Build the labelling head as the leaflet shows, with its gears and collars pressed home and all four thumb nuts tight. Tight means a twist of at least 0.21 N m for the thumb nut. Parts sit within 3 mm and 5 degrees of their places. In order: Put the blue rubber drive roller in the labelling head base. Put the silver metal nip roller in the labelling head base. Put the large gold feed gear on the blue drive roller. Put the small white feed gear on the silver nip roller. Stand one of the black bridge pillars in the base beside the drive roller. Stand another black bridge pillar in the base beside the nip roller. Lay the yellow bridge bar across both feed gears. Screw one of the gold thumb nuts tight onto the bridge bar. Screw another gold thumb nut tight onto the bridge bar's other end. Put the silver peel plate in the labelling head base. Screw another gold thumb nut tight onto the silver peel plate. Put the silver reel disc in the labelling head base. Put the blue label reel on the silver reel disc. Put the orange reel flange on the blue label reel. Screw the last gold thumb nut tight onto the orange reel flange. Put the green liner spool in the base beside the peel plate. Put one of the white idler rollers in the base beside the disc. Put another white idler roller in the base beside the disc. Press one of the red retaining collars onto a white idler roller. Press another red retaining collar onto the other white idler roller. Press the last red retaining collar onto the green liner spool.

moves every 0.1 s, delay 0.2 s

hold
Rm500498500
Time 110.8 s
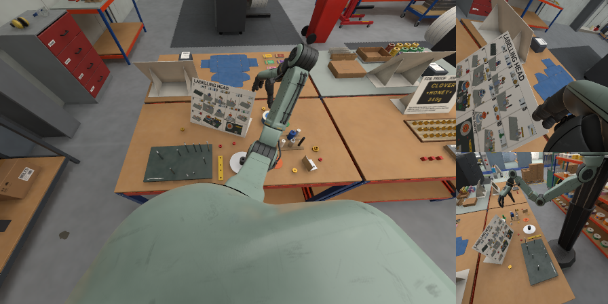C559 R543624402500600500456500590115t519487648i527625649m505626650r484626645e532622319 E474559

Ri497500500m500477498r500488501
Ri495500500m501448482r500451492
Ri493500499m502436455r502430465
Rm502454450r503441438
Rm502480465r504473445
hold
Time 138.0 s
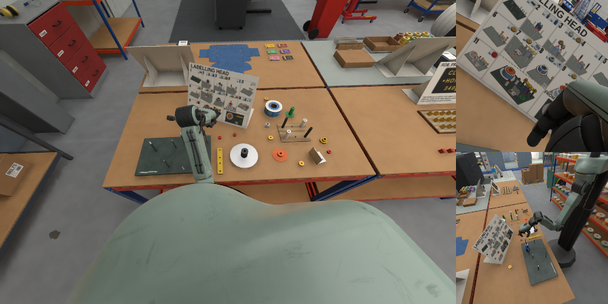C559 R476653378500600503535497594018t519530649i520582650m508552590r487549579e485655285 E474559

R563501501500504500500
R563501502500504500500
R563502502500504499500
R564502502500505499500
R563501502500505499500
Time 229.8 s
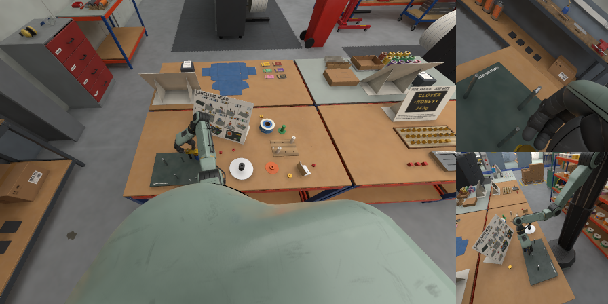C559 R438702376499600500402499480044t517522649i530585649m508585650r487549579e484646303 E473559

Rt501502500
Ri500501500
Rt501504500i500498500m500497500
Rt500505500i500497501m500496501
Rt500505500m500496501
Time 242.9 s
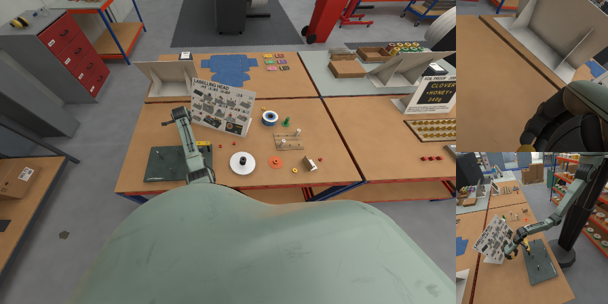C559 R436689410499600501481499598021t520535649i531576650m508575650r487551568e475644302 E474559

R539478465
R543478462
R545478460
R542484462
R537492467498500499500
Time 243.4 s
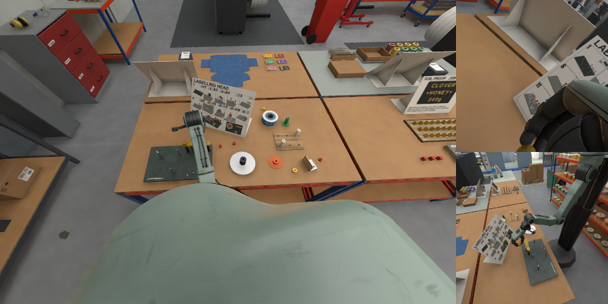C559 R457676391499600502481498598021t520535649i531576650m508575650r487552568e485654287 E474559

R525502477
R513509489
R505508496
R502504499
hold
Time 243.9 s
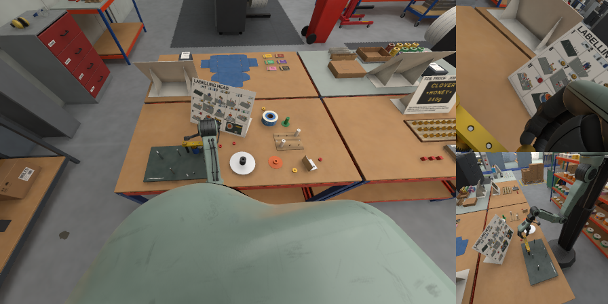C559 R471675378500600501480499598021t520535649i531576650m508575650r487552568e491659275 E474559

hold
hold
R500503499
R500505498
R501506499
R501505500
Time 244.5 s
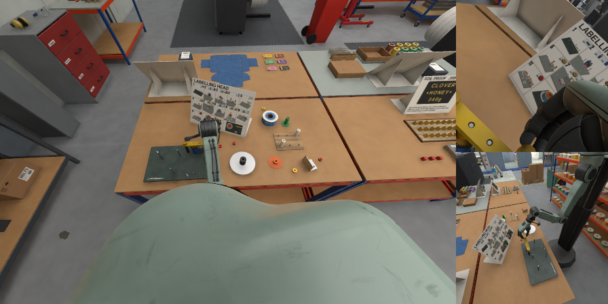C559 R471676378500600500480500598021t520535649i531576650m508575650r487552568e492660274 E474559

R500504500
R500503500
Rm499492497
hold
hold
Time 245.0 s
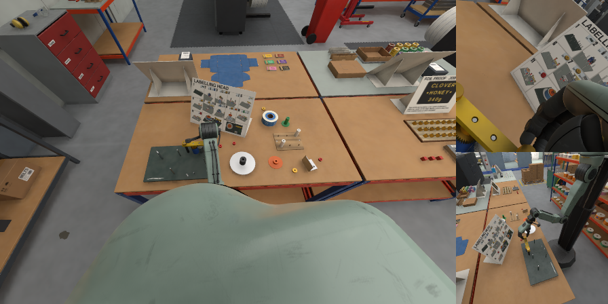C559 R471679378500600500480500598021t520535649i531576650m508575650r487552568e492660272 E474559

R500501500
R500502500
R499502499501500500500
R500502499501503500500
R500501499500515500500
